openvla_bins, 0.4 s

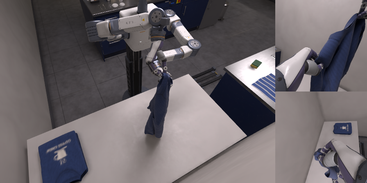R 117 -81 643, 59 78 23, -80 59 4, 0, tips 16 48 121, 17 62 126, 4 56 125, -12 51 122, -28 53 109. L 153 -16 879, -12 98 -15, -88 -3 47, 0, tips 14 -49 120, 19 -59 125, 4 -59 125, -12 -52 122, -28 -55 109. Base. Camera 1183, 0 -59 -81

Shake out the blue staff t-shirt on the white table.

127 129 131 128 128 128 0 128 128 128 128 128 128 128 128 128 128 128 128 128 128 128 159 94 124 131 151 122 0 128 128 128 128 128 128 128 128 128 128 128 128 128 128 128 128 128 128
